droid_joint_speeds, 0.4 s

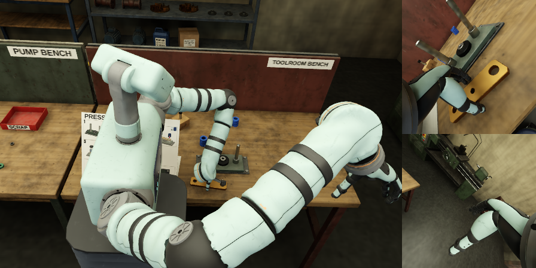R joints 136 70 -99 81 -103 96 -172, 507 -242 616, 0 0 -100, 100 0 0, 81, tips 13 -10 103, 18 89 104, 3 90 105. L joints 71 44 -123 122 -163 105 -20, 254 266 13, -1 -2 -100, -14 -99 2, 61, tips 13 -2 104, 18 -76 105, 3 -76 106. Torso joints 351. Base. Camera 176 -603 1083, 3 74 -67, 100 0 4

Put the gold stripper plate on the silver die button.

[0.00, 0.00, 0.00, 0.00, 0.00, 0.00, 0.00, 0.00, 0.000, 0.000, 0.000, 0.000, 0.000, 0.000, 0.000, 0.000, 0.000, -0.01, 0.00, 0.00, -0.01, 0.00, -0.01, 0.00, 0.45, 0.000, -0.016, 0.000, 0.000, 0.017, 0.000, 0.000, 0.016, 0.000, 0.000, 0.000, 0.000, 0.000]
